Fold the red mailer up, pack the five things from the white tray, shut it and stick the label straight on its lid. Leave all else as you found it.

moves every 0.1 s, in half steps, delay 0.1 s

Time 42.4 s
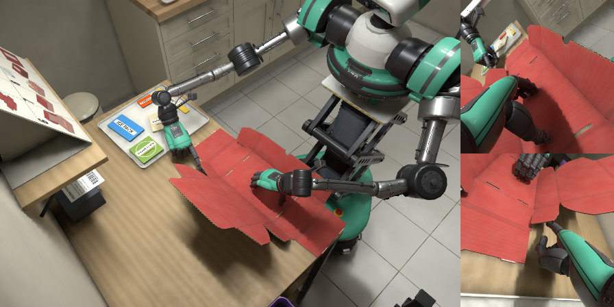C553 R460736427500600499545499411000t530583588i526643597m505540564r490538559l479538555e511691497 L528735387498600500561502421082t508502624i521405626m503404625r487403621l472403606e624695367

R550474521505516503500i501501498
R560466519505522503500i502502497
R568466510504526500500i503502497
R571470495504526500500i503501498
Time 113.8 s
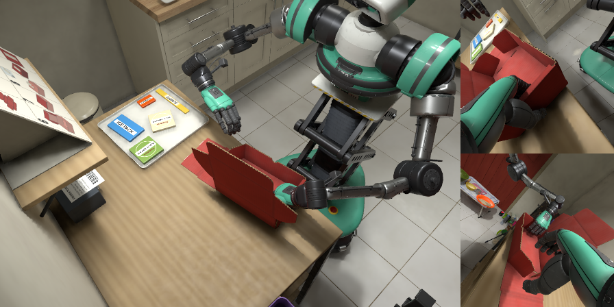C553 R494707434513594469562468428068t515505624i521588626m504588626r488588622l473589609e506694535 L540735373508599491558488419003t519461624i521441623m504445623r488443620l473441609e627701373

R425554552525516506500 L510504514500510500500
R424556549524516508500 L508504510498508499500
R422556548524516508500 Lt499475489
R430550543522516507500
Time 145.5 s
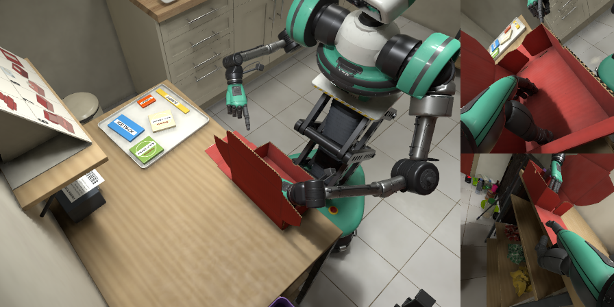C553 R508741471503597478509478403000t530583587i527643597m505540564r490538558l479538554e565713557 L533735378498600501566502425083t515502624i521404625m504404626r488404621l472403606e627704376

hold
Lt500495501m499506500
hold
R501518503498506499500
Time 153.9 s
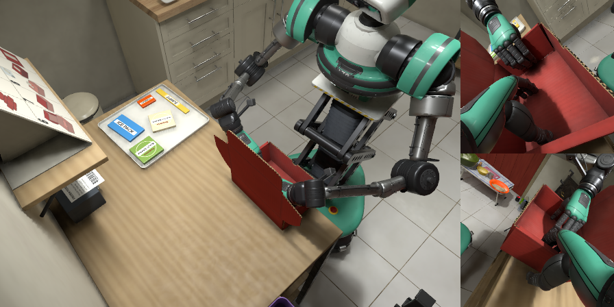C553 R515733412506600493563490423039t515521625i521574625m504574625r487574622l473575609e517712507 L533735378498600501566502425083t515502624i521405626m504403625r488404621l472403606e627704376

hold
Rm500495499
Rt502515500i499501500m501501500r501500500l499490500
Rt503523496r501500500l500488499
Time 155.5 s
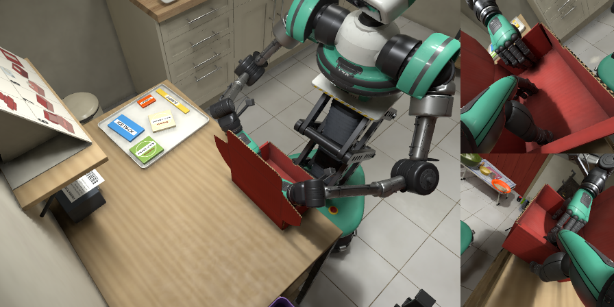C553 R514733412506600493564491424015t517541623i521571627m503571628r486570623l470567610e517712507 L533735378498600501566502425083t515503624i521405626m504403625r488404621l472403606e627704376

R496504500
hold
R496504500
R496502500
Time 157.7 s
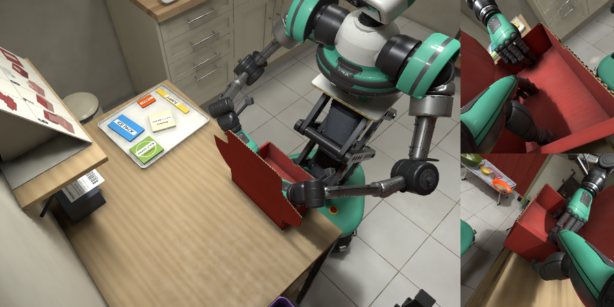C553 R514733413506600494564492424005t517546622i522566627m503566629r486566624l470565610e516712508 L533735378498600501566502425083t515503624i521405626m504404625r488404621l472403606e627704376

R498504496i500496500m500495500
R497506498r500497500
R497508498
Rt500509497i500496500r500496500l499497499
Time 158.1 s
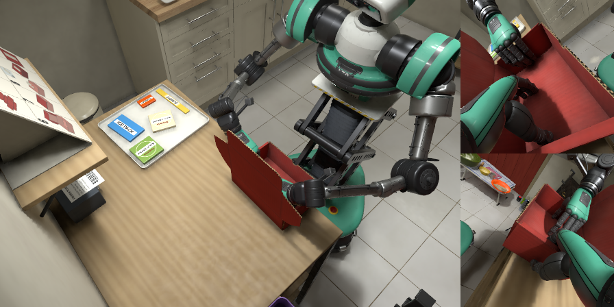C553 R514733413506600494564491423005t517545622i522565628m503564630r486565624l470564610e516712508 L533735378498600501566502425083t515503624i521405626m504404625r488404621l472403606e627704376

hold
hold
hold
R498506499 L501504498
R497502498t500506498l499498500 L500490496
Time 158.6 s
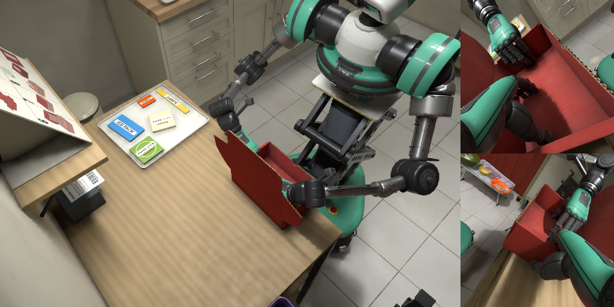C553 R514733413506600493563491423005t517544623i522564629m503564630r486564625l470564610e516712508 L533735378498600501566502425083t515503624i521405626m504404625r488404621l472403606e627704376

Ri500496499 L490488489
R496502502 L481492486t500501500i500499500
R486502503i500496500r500498500 L471498494
R467502503 L462500497
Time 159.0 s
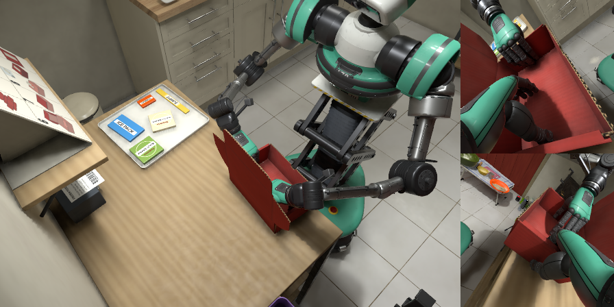C553 R513733412506600494563491423005t517544623i522565628m503564630r486563624l469563610e516712508 L531733376499600501566502425083t515502624i521404626m504405626r488404621l472403606e622702375

R451502500 L452500498
R442504499500498500500 L443500500500498500500
R439504499 L441500500
R441502500 L442500499
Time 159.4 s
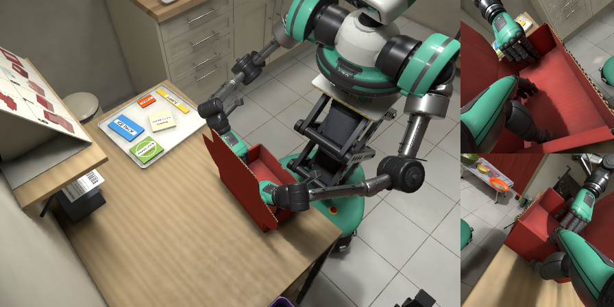C553 R504733412506600494563491423005t517544623i522565629m503563630r486562625l469563610e514709506 L521733376499600501566502425083t515503624i521404626m504405626r488404621l472403606e614699377

R448502500 L449500499
R460502501 L461500499499498502500
R477502500 L479500499
L493500500
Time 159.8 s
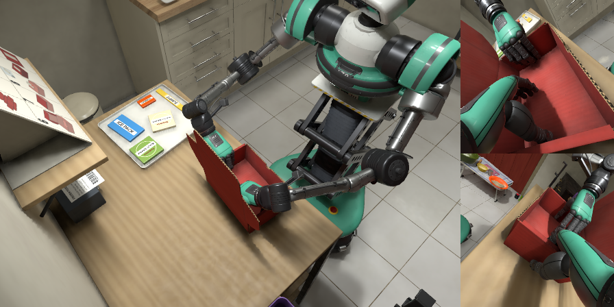C553 R492733412506600494563491423005t517544623i522565629m503563630r486562625l469563610e510705502 L510733376499600501567502426083t515502624i521404626m504405626r488404621l472403606e602694380

hold
hold
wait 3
L502500501
hold
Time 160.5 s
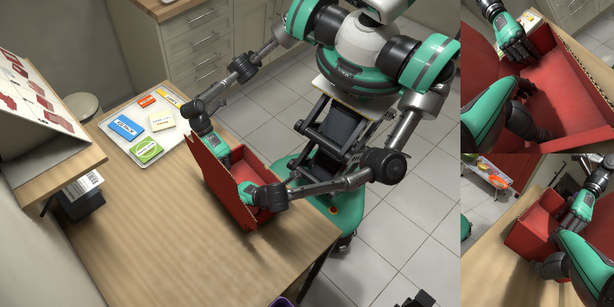C553 R491733412506600494564491423005t517544623i522565629m503563630r486562625l469563610e510705502 L509733376499600501567502426083t515502624i521404626m504405626r488404621l472403606e603694380

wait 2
Rt500503499i500498500m500499500r500499500
R501502498t500499500i500499500m500499500r500499500
Ri500501500m500501500r500501500l500501500
R502502497t500499500i500503500m500502500r500502500l500502500
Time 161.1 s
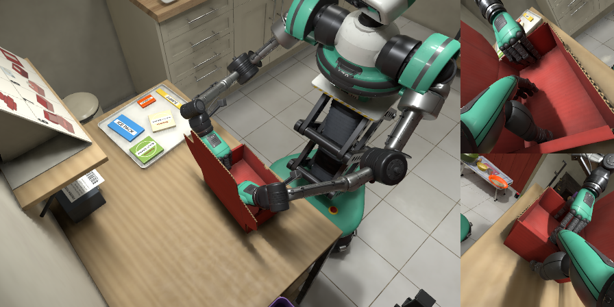C553 R491733412506600494563491423007t517543624i522565629m503564630r486562625l469563610e510705502 L509733376499600501567502426083t515502624i521404626m504405626r488404621l472403606e603694380

R505500496t500499500m500503500r500503500l500503500
R506490494498498499500t500498499i500507500m500504499r500504500l500504500
R502450497492498495500t499490500i499504497m501504498r501505498l501507500
R498410499485500490500t498483500i499509495m501505497r501505497l501508500
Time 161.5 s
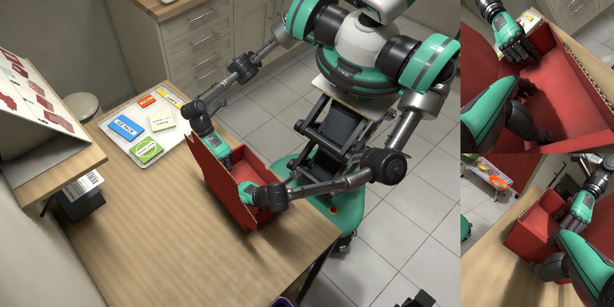C553 R492731411507600493564490424013t517540623i522567629m503567629r486566625l469567610e510705501 L509734376499600501567502426083t515502624i521404626m504405626r488404621l472403606e603694380

R497404501480504487500t498487501i499506497m501501497r501503498l502504500
R497418501476506482500t499494501i500501499r501500499l502500500
R499450494469510478500i500496500m500498499l502497500
R499480490464516475500t500501500i500495500
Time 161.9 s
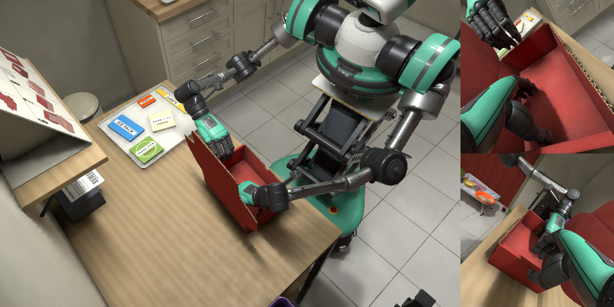C553 R492712410517596476559470425030t515525624i521571626m504569626r487569622l471572610e509704502 L509733376499600501567502426083t515502624i521404626m504405626r488404621l472403606e603694380

R500496488462518474500
R502500489460518473500m500499500
R502508489460518473500i500499500r500499500
R503516492463518477500
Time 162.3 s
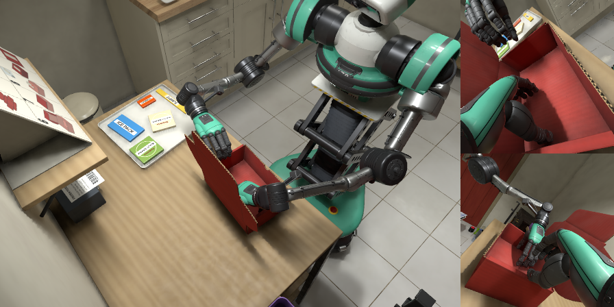C553 R492710407531577444538436434026t515526624i521568626m504568626r488568622l472570610e519714506 L509733376499600501567502426083t515502624i521404626m504405626r488404621l472403606e603694380

R503522495471514482500
R502526497483508489500
R501530498494504494500
R501532498t499494502
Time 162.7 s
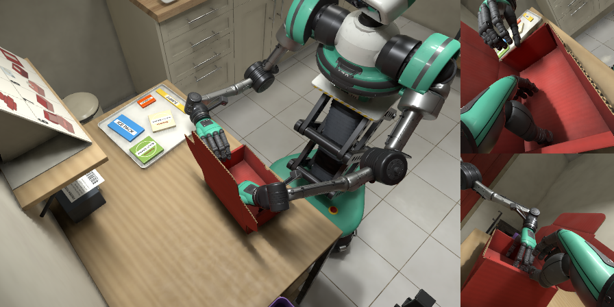C553 R493713405532564431527423442019t516533623i521567626m504567626r488568622l472570610e526719506 L509733376499600501567502426083t515502624i521404626m504405626r488404621l472403606e603694380

R502528497t499489503
Rt499483504
Rt499479504
Rt498476504
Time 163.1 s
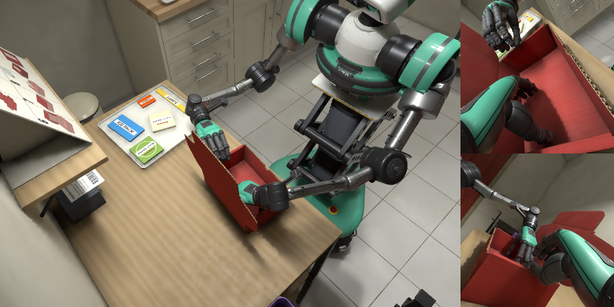C553 R492714406532564430527423442013t516540621i521567626m504567626r488568622l472570610e527720506 L509733377499600501567502426083t515502624i521404626m504405626r488404621l472403606e603694380

Rt498474504
Rt498472504
Rt499470504
Rt499468504
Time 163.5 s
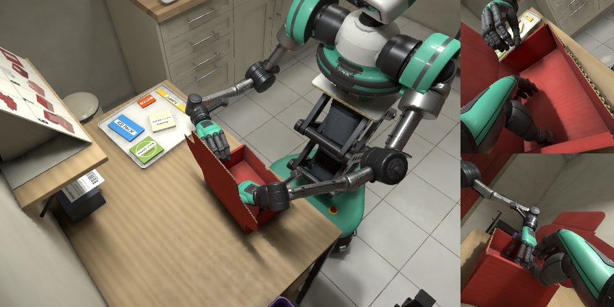C553 R493714406532564430527423442015t515537622i521567626m504567626r488568622l472570610e527720506 L510733377499600501567502426083t515502624i521404626m504405626r488404621l472403606e603694380

R502520497t499466503 L498500499
R502510497t499464503 L507498504
R502496497t499463502 L515488510
R499478497t499465501 L512450507502492501500
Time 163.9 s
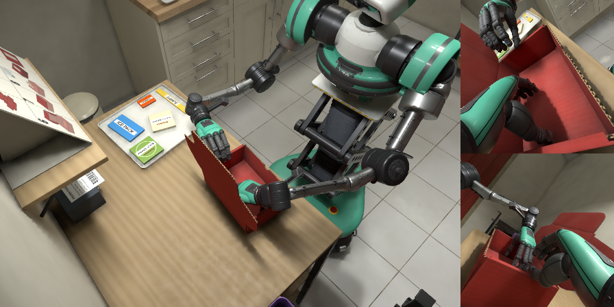C553 R493711405533564431527423442026t514527624i521567626m504567626r488568622l472570610e527719506 L512732378499600501567502426083t515502624i521404626m504405626r488404621l472403606e605696379

R499464502503500499500t500470500 L503410502504482505500
R499462516512506503500t501480499 L504392498503480507500e517478477
R499468532523516505500t500491500 L515390491503480507500e519476474
R501478540532522506500t500515501 L541410481504480505500e538490474
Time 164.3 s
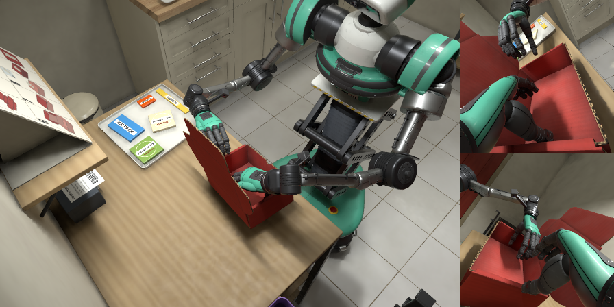C553 R492704409528571435524430433054t515499625i521567626m504567626r488568622l472570610e524718510 L513711377494600502577506436083t515502624i521404626m504405626r488404621l472403606e609692375

R501490543536524506500t500525500 L568440463504480505500
R500494545538524507500t500523499 L586464450505480508500
R500496545538524507500e482480543 L593482445505480508500
R502494546538524507500 L596488445504480505500
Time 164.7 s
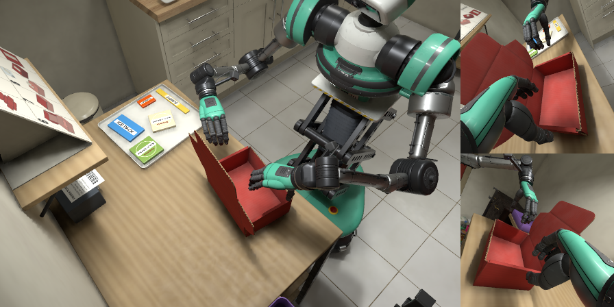C553 R492704419513588454513452413028t515524625i521567626m504567626r488568622l472570610e521714522 L530701367488599504585512449083t515502624i521404626m504405626r488404621l472403606e626695369

R499496547539524506500 L598490446504480505500
R499496547539524506500t500501500 L599490451504480505500
R498496544538522507500 L601492455504480505500
R499496539532520506500 L603494461504482505500
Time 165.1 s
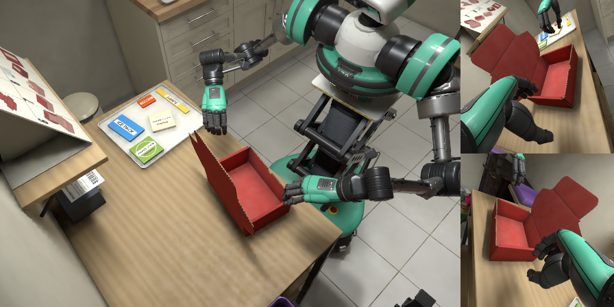C553 R491704430503598479498479402027t515526625i521567626m504567626r488568622l472570610e515708529 L551699356482598504592518464083t515502624i521404626m504405626r488404621l472403606e648697369

R500498531526516504500 L606496467504482505500
R498498518515510502500 L607496473502480504500
L607498473502480504500e591502543
L607498473504482505500e571514552
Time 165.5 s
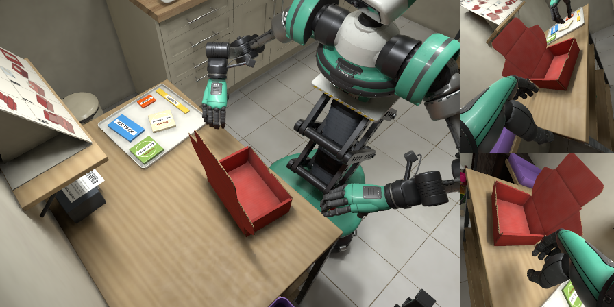C553 R491703435499600491490491401027t515526625i521567626m504567626r488568622l472570610e512704530 L571698349478597503595522477083t515502624i521404626m504405626r488404621l472403606e665696374

L600498476504482505500
L568500482503488502500
L534502491503494499500
hold
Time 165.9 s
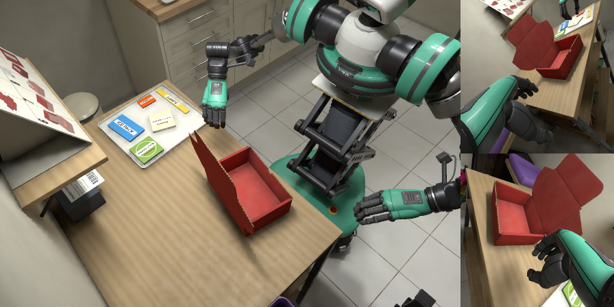C553 R491703435499600491490491401027t515526625i521567626m504567626r488568622l472570610e512704530 L589697345474596503596526488083t515502624i521404626m504405626r488404621l472403606e677700384

hold
hold
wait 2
R502500501
R503500502
